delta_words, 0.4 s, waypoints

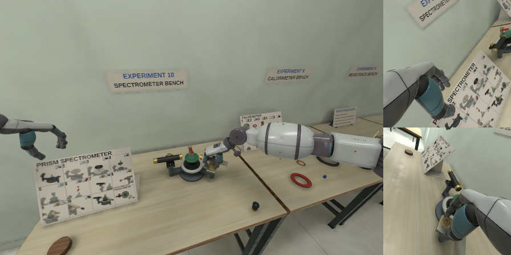R 118 552 539, 0 100 -2, -94 1 35, 8, tips 16 40 153, 28 81 155, 9 56 87. L -602 348 433, 0 100 0, -19 0 -98, 52, tips 21 -22 153, 33 -94 154, 9 -95 154. Base. Head -9 29. Camera 1555, 0 48 88, 100 0 0

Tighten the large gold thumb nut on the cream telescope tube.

R right 0 open 6t505495500i495505499m500500500 L near 1 tipaway 0 open 1t500501500i500501500m500499500 B500500500 E500500
